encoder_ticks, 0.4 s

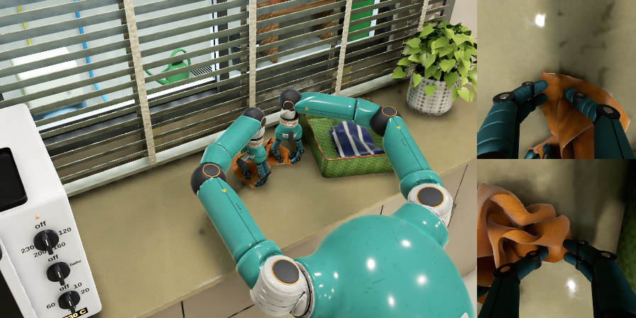R joints 121 55 -79 73 -80 93 -20, 613 -165 17, -1 0 -100, -41 -91 0, 22, tips 0 -21 146, 12 18 146, -12 18 146. L joints 128 33 -83 66 103 -90 -99, 584 -10 17, 0 -1 -100, 93 36 0, 26, tips 0 21 145, 12 -22 146, -12 -22 146. Torso joints 362. Base. Camera -439 632 1055, 68 -39 -62, -51 -86 -1
3422,2670,1148,2881,1137,3104,1817,22,0,-21,146,12,18,146,-12,18,146,3503,2428,1104,2796,3221,1026,922,26,0,21,145,12,-22,146,-12,-22,146,362,0,0,2048

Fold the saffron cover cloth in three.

3419,2670,1147,2879,1137,3103,1815,0,0,-14,146,12,12,146,-12,12,146,3501,2427,1102,2795,3218,1029,922,13,0,14,145,12,-15,146,-12,-15,146,362,0,0,2048
